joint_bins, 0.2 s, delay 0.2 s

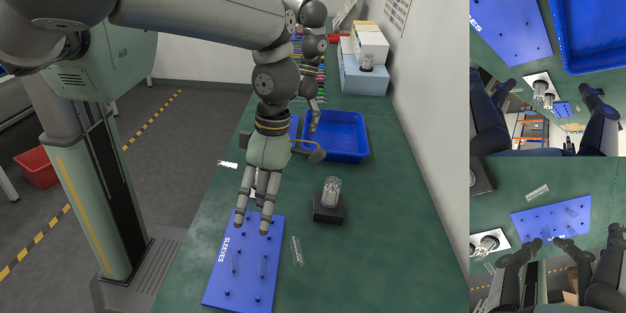R joints 115 37 -121 109 -74 13 -105, 504 -235 160, -2 -9 -100, -13 -99 9, 15, tips 0 -17 145, 23 95 135, 0 15 147, -23 95 135. L joints 96 42 -107 93 -65 22 -59, 529 164 107, -15 -34 -93, 92 -39 0, 105, tips 0 62 145, 23 -102 129, 0 -61 147, -23 -102 129. Torso joints 732. Base. Camera 560 -671 568, -21 79 -58, 97 24 -3

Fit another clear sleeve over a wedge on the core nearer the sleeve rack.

123 122 136 128 128 131 152 0 128 128 128 128 128 128 128 128 128 128 128 128 128 128 128 128 128 128 128 214 128 128 128 128 128 128 128 128 128 128 128 128 128 128 128 128
